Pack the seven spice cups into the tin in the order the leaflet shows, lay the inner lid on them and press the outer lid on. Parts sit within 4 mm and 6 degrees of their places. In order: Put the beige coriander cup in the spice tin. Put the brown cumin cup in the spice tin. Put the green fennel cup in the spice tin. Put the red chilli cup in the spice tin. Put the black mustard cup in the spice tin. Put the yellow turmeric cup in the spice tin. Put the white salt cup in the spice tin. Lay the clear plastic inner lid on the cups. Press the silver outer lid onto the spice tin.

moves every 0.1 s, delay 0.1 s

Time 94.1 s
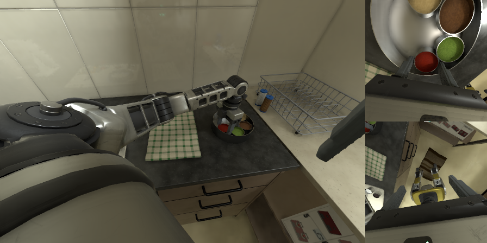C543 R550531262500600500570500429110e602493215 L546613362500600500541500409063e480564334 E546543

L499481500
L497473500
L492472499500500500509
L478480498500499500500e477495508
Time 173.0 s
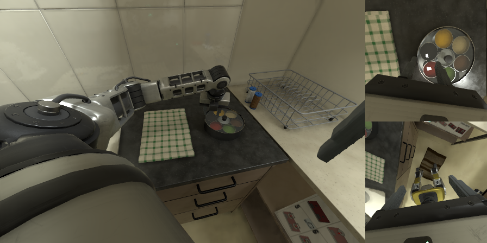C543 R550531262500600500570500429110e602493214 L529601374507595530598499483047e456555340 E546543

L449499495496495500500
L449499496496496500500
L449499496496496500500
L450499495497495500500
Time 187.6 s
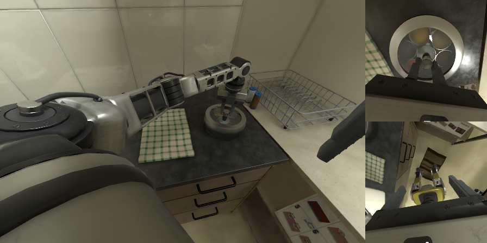C543 R550531262500600500570500429110e602493214 L549602375499600500595501469029e488550337 E546543

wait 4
L500500500
hold
hold
L500501500
L500502500
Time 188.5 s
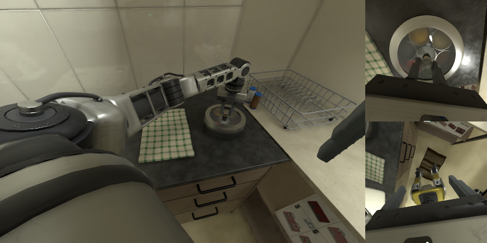C543 R550531262500600500570500429110e602493214 L549602375499600500595501469029e488551337 E546543

L500503500
L500504500
L500504500
L500505501
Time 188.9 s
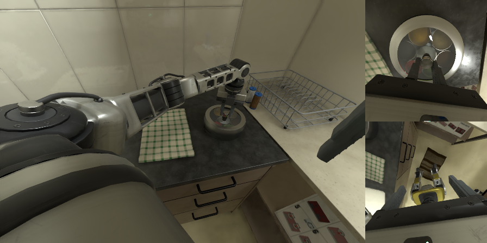C543 R550531262500600500570500429110e602493215 L549603375499600500595501469029e488551337 E546543

L500507501
L500508501
hold
hold
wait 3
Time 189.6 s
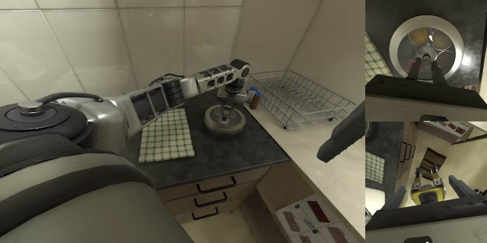C543 R550531262500600500570500429110e602493215 L549603375499600500595501469029e489551337 E546543

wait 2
L500509501
L500511501
L500512501
L500513500
L500513501
L500514501
L500516501
hold
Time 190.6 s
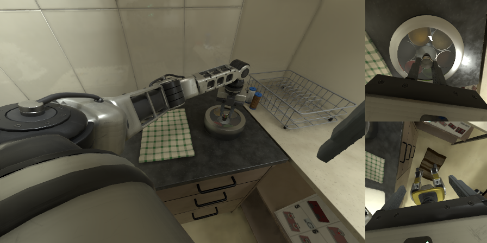C543 R550531262500600500570500429110e602493215 L549603376499600500595501469029e489551338 E546543

L500517501
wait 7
L500518501
L500519501
L500521501
L500522501
L500523501
L499524500
L499525500
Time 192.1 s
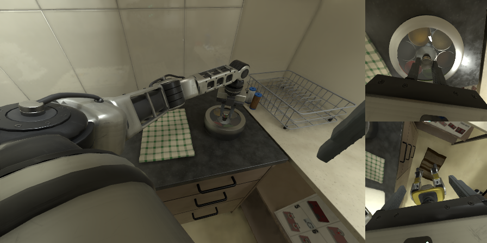C543 R550531262500600500570500429110e602493215 L550604376500600501595500469029e489552338 E546543

L499525500
hold
hold
hold
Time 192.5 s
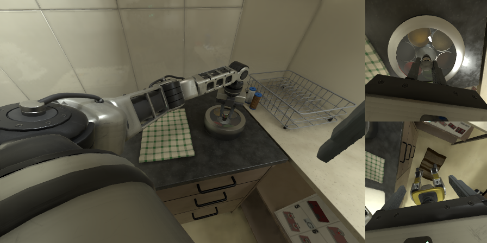C543 R550531262500600500570500429110e602493215 L550605376501600501595500469029e489552338 E546543

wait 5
L499519499
L499517499
L499515499
L499513499
L499510500
L500508500
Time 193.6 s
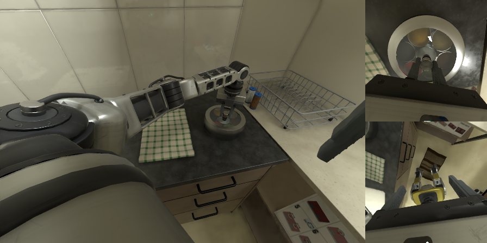C543 R550531262500600500570500429110e602493215 L549605376500600501595500470029e488552337 E546543

L500506500
L500504500
L500501500
L500499500
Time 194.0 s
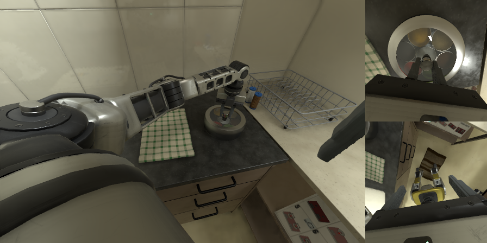C543 R550531262500600500570500429110e602493215 L549605375500600500595500469029e488552337 E546543

L500497500
L500495500
hold
hold
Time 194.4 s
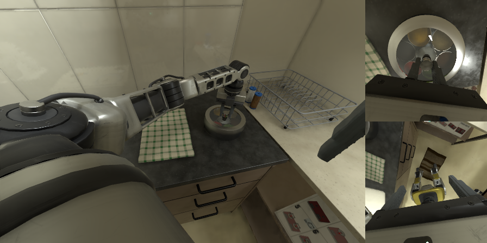C544 R550531262500600500570500429110e601493214 L549604375500600499595500469029e488552337 E546543

L500499500
hold
hold
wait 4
L500497499
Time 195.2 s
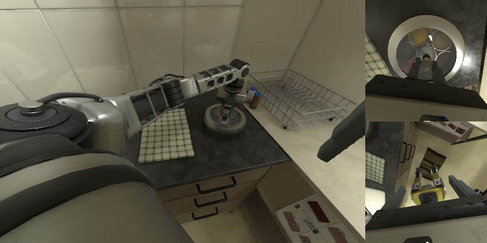C543 R550531262500600500570500429110e602493214 L549604375499600500595501469029e488551337 E546543

L500493499e498495503
L500492500
L500492500
L500493500
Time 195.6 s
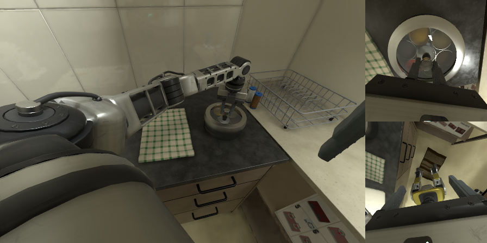C543 R550531262500600500570500429110e602493214 L549601375499600500595501469029e488550338 E546543

L500492500
L500493499
L500493499
hold
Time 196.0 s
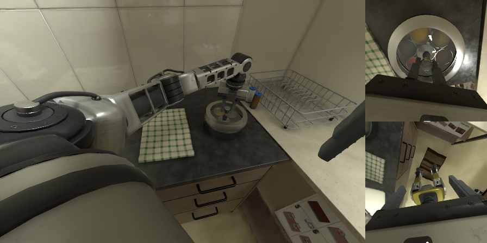C543 R550531262500600500570500429110e602493214 L549598375499600500595501469029e488548338 E546543

L500498500
hold
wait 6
L500502500
L500504500
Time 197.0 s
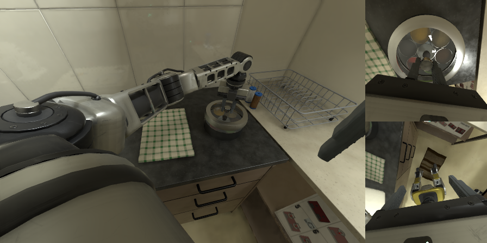C543 R550531262500600500570500429110e602493214 L549597375499600500595501469029e488548338 E546543

L500506501
L500506501
L500506500
L500505500
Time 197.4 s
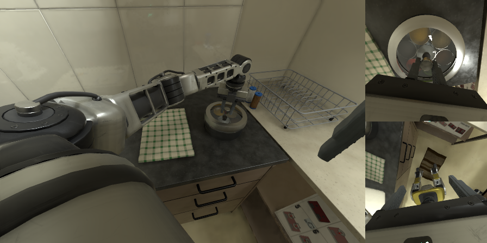C543 R550531262500600500570500429110e602493214 L549600375499600500595501469029e488549338 E546543

L500505500
L500504500
L500504500
L499503500
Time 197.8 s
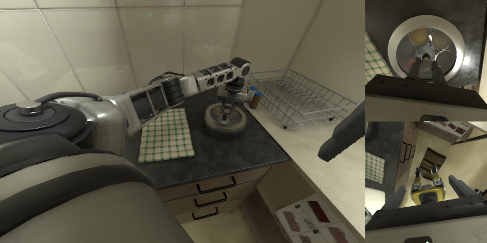C543 R550531262500600500570500429110e602493214 L549602375499600500595501469029e488550337 E546543

L499503500
L500503500
L500503500
L500503500
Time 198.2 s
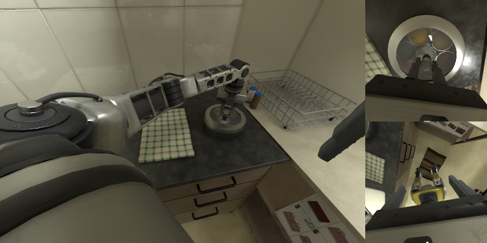C543 R550531262500600500570500429110e602493214 L549604375499600500595501469029e488551337 E546543

L500503500
L499504499
L499506499
L499507500
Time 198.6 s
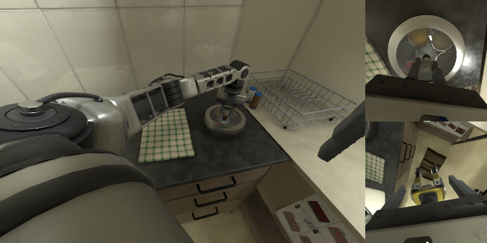C543 R550531262500600500570500429110e602493214 L549604375500600500595500469029e488551337 E546543

L499509500
L499511499
L499513499
L498515499
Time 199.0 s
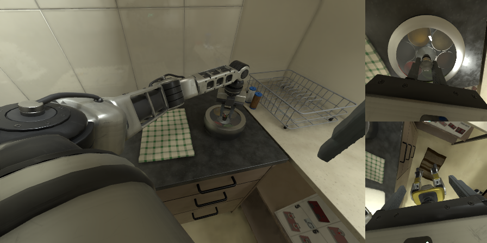C543 R550531262500600500570500429110e602493215 L549605375500600500595500469029e488551337 E546543

L499516499
L498518499
hold
hold
hold
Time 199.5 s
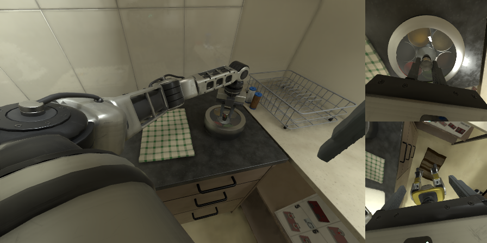C543 R550531262500600500570500429110e602493215 L549605376500600501595500469029e488552338 E546543

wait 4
L498520498
L498522498
L498523498
L498525498
L497526498
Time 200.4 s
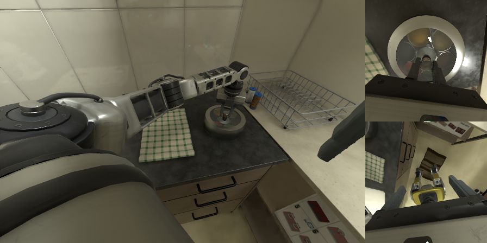C543 R550531262500600500570500429110e602493215 L550605376501600502595500469029e488552338 E546543

L497528497
L497529497
L497530497
L497531497
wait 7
L497529498
L497527498
L497524498
L498522498
